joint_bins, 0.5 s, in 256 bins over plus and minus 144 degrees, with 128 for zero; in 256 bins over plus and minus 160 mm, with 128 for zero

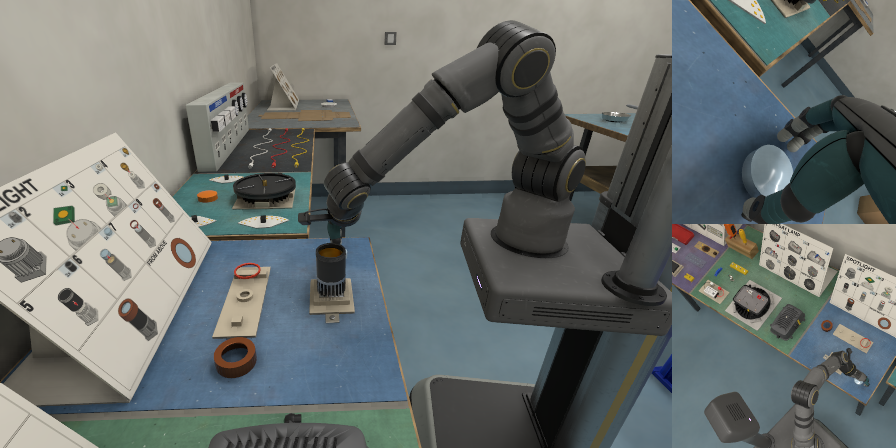R joints -44 34 -26 105 -28 53 118, 468 46 841, 0 0 -100, 19 -98 0, 57, tips 13 5 104, 18 75 106, 4 74 105. Torso joints 505. Base. Camera 377 730 1256, 12 -88 -45, -99 -13 0

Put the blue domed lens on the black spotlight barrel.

128 128 128 128 128 128 128 120 128 135 128 128 120 128 128 123 128 128 128 128 128
